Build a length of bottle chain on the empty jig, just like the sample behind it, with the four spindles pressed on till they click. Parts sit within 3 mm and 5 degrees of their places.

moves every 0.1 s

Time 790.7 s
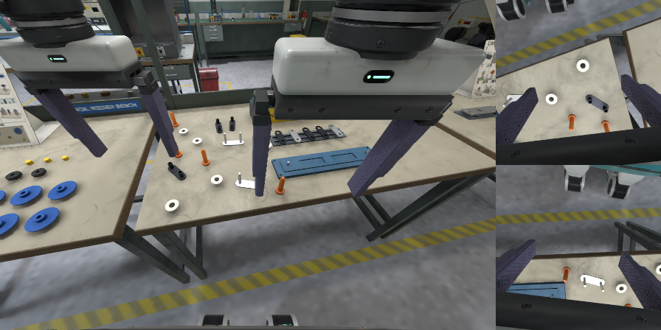C547 R528553282498600499400498497128e587520291 L446554303503600500400503506128e384517272

hold
B500500497
B500500490
B500500481
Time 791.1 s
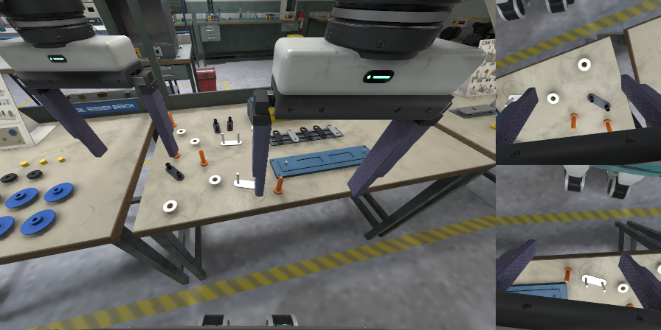C547 R528553282498600499400498497128e586520292 L446554303503600500400503506128e384517271

B500500472
R501500500 L501500500 B500500463
B500500454
B500500446
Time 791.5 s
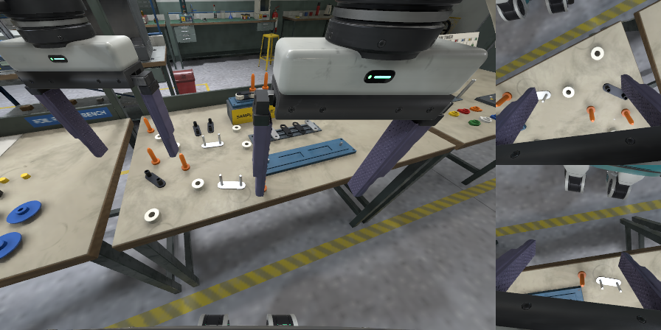C547 R528553282498600499400498497128e585520293 L446554303503600500400503506128e383517270

L501500501 B500500439
B500500434
B500500429
B500500425
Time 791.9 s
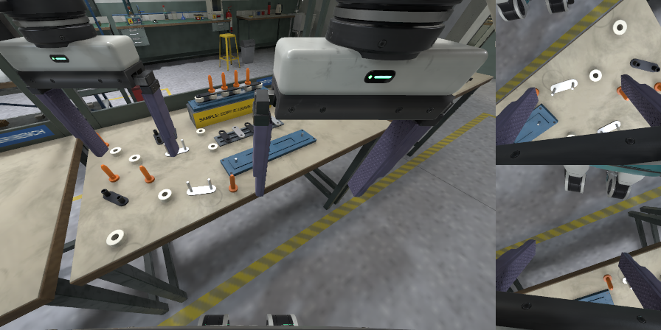C547 R528553282498600499400498497128e584520293 L446554303503600500400503506128e383517269

B500500422
B500500421
B500500420
B500500421
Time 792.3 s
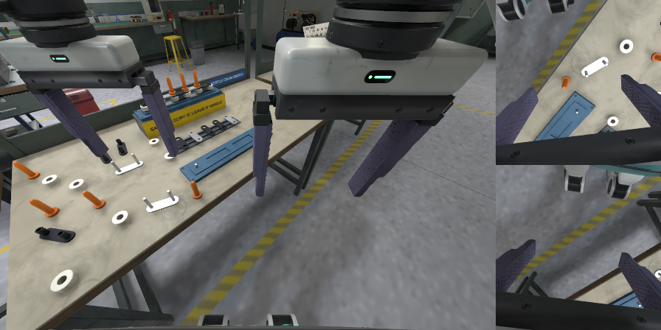C547 R528553282498600499400498497128e584520294 L446554303503600500400503506128e383517269

B500500423
B500500427
B500500431
B500500436
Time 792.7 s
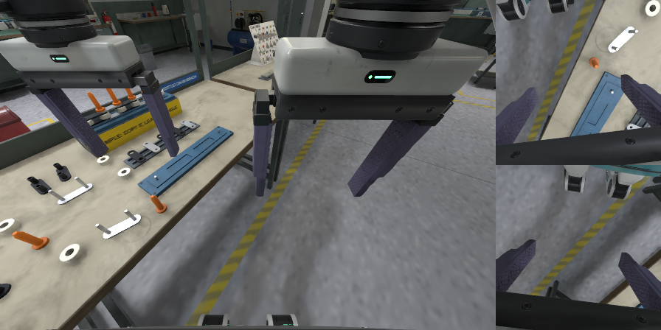C547 R528553282498600499400498497128e585520293 L446554303503600500400503506128e383517270

B500500442
B500500449
B500500456
B500500465
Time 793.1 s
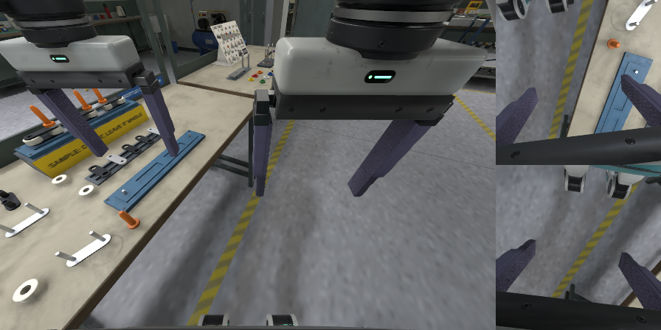C547 R528553282498600499400498497128e585520292 L446554303503600500400503506128e384517271

L499500499 B500500475
B500500484
R499500500
L499500500 B507500499
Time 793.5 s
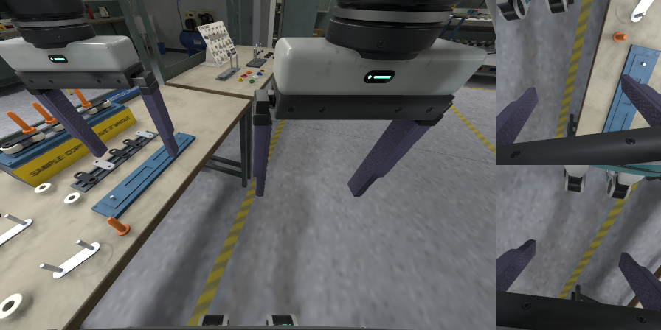C547 R528553282498600499400498497128e587520291 L446554303503600500400503506128e384517272

B521500500
B536500499
B547500499
B554500500
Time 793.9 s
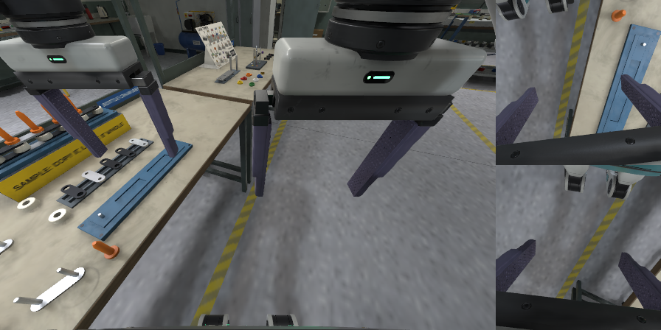C547 R528553282498600499400498497128e586520288 L446554303503600501400503506128e384517269

B556500500
B552500499
B543500499
B530500500
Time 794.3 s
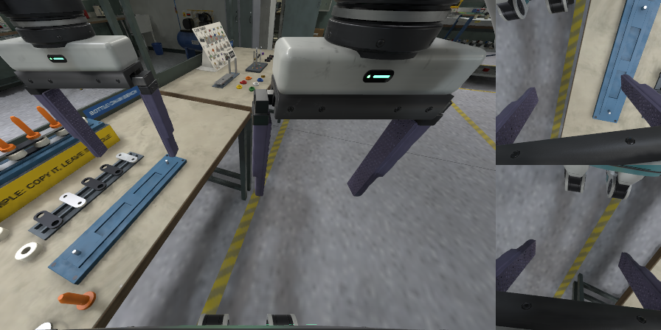C547 R528553282498600498400498498128e586520289 L446555303503600500400503506128e384517270

B515500500
B504500503
B501500510
B504500519
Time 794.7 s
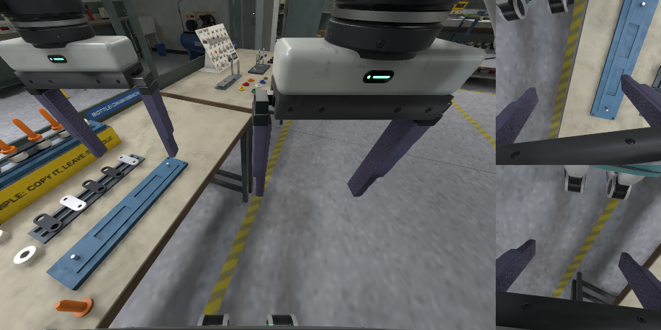C547 R528553282498600499400498497128e587521291 L446554303503600500400503506128e385518273

B509500528
B512500538
L499500500 B515501546
R499500500 B517501553
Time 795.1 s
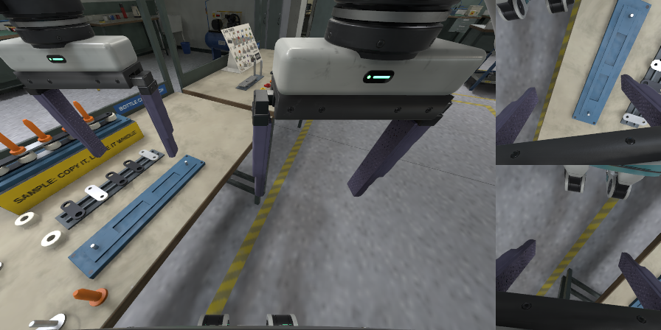C547 R528553282498600499400498497128e588520288 L446554303503600501400503506128e385518274

B519501560
B520501567
B521501571
B522501575
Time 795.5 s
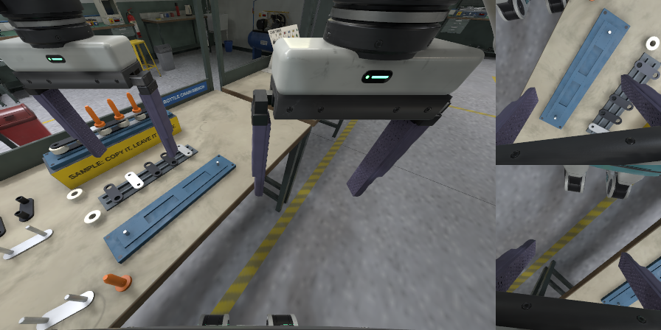C547 R527553282498600499400498497128e589520287 L446554303503600501400503506128e386517274

B523502577
R499500500 L499500500 B524502579
B524502579
B523502578
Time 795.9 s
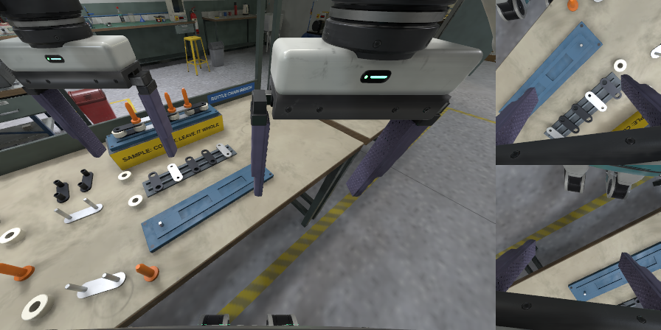C547 R527553282498600499400498497128e589520287 L445554303503600501400503506128e386518274

B522502576
B522501574
B521501569
R501500500 L501500500 B519501563
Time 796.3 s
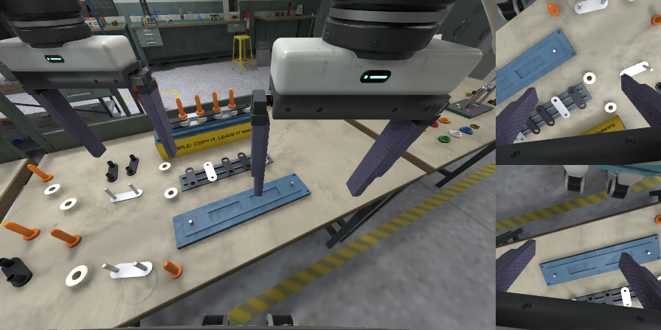C547 R527553282498600499400498497128e588520288 L446554303503600501400503506128e385518273

B517501557
B515501551
B513501543
B510500534
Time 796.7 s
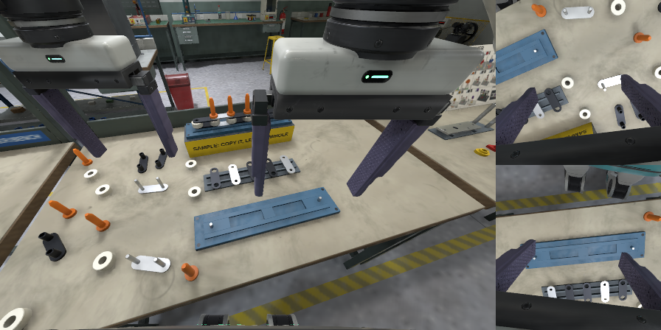C547 R527553282498600499400498497128e587520289 L446554303503600500400503506128e385517273

B507500524
L501500500 B504500515
R501500499 L501500500
L501500500
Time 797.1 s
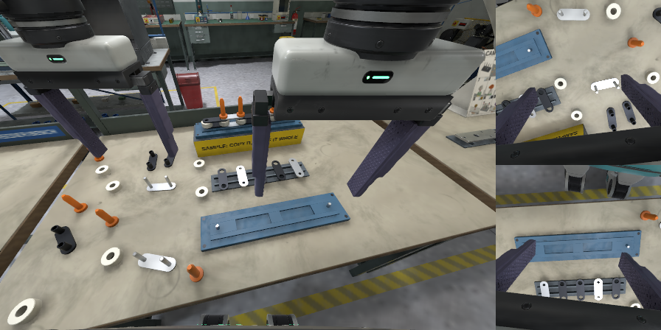C547 R528553282498600499400498497128e586520291 L446554303503600500400503506128e384517272

hold
hold
hold
R505501500e507499497 L498503502
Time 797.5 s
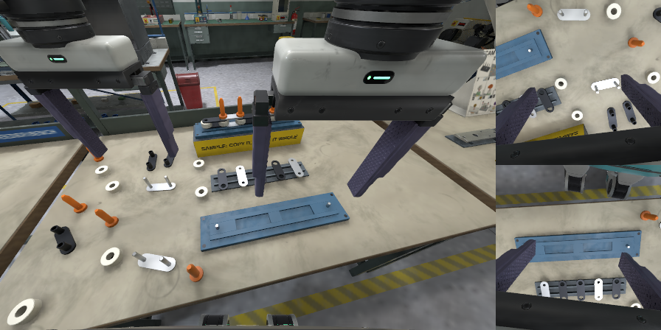C547 R528553282498600499400498497128e587520291 L446554303503600500400503506128e384517272

R512502501e516497493 L495507505500499500493e497499496
R523504502e528495485 L492513509e494496492
R533506503e539494477 L488518513500499500487e493500492
R541508503e547495467 L486522517500498500500
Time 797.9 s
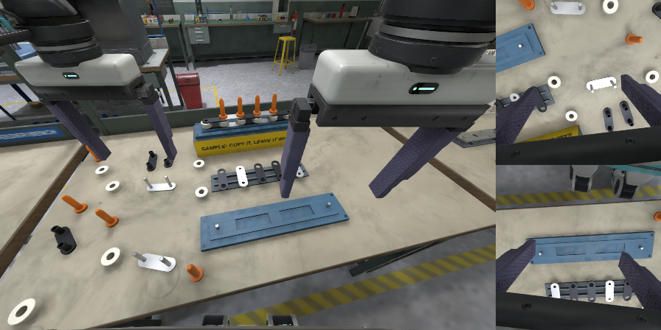C547 R539556283498600499400498497128e598519285 L442561308503600500400503504128e382517270

R546510502e550496459 L484525520500498500480
R549511503e547498455 L482528520501498500500
R549510504e541502454 L480529519501497500473
R548509505e534511459 L480529520
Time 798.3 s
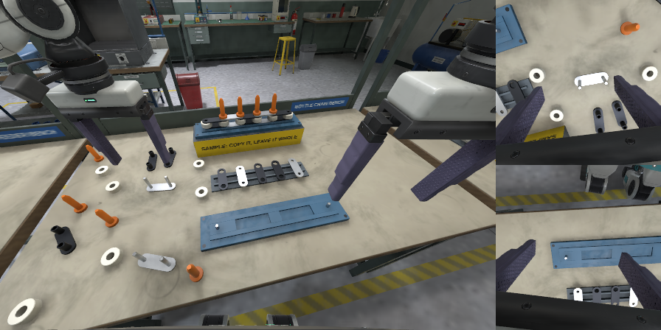C547 R561560284497600499400497497128e619518265 L433573316503600500400503500101e379523269

R548509505e528518463 L480529521500498500490
R549510505e524520464 L484528519501498500500
R550510503 L488527514501498501500
R550510503 L493524510
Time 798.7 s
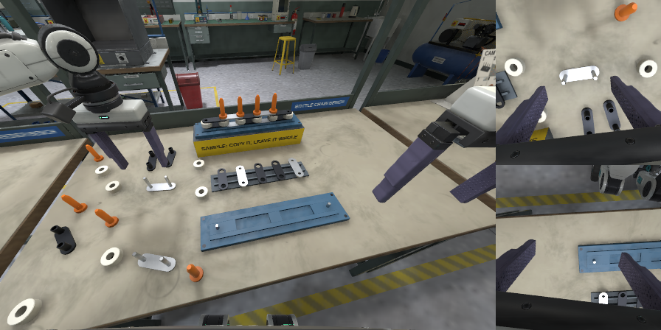C547 R583565286497600499400497497128e631527248 L427586324503600500400503497097e378528269

R548510503 L497524507
R544508503 L500522504
R539506503 L501519501500500500503
R528504503 L501514500
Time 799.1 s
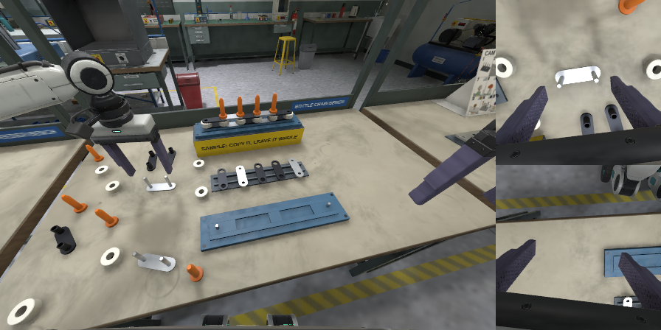C547 R601568287497600499400497497128e635534235 L427595325503600500400503497097e378532270

R516502502 L500509500
R507501501 L500504500500500500496
R502500501
hold
